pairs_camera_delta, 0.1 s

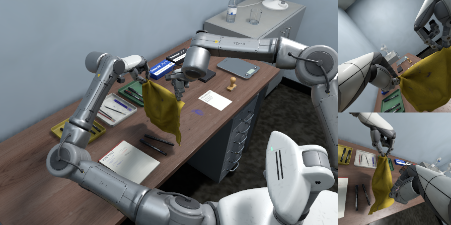R 36 -62 1079, -3 76 65, -22 -64 73, 0, tips 17 42 134, 19 57 134, 7 48 68, -11 47 60. L -98 -137 1158, 28 50 82, -66 72 -22, 0, tips 18 -44 133, 18 -61 135, 7 -49 68, -11 -46 61. Camera 935, 3 -76 -65

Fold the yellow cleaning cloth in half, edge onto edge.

R: position x=+18 y=+6 z=+34 rotation rx=+0.1 ry=+0.5 rz=-0.1 thumb thumb_x=+5 thumb_y=+40 thumb_z=-22 index index_x=+7 index_y=-36 index_z=-23 middle middle_x=+0 middle_y=-1 middle_z=+0 ring ring_x=+0 ring_y=-1 ring_z=+0 | L: position x=+21 y=+6 z=+37 rotation rx=-0.8 ry=-0.9 rz=+1.0 thumb thumb_x=+5 thumb_y=-36 thumb_z=-21 index index_x=+8 index_y=+38 index_z=-22 middle middle_x=+0 middle_y=+0 middle_z=+0 ring ring_x=+0 ring_y=+1 ring_z=+1
